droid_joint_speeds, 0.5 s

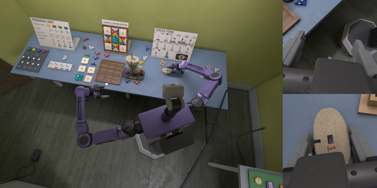R joints 88 66 61 86 -24 -40 -70, 564 -304 20, 35 61 -71, 87 -50 0, 68. L joints 81 91 105 103 -16 -98 -44, 442 350 248, 7 -70 -71, -100 -9 0, 89. Torso joints 745. Base. Camera -74 207 1331, 34 -11 -93, -33 -94 -1

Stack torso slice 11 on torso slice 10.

[0.28, 0.11, -0.09, 0.16, -0.14, -0.11, 0.28, 0.38, 0.00, 0.00, 0.00, 0.00, 0.00, 0.00, 0.00, 0.06, 0.000, 0.000, 0.000, 0.000]
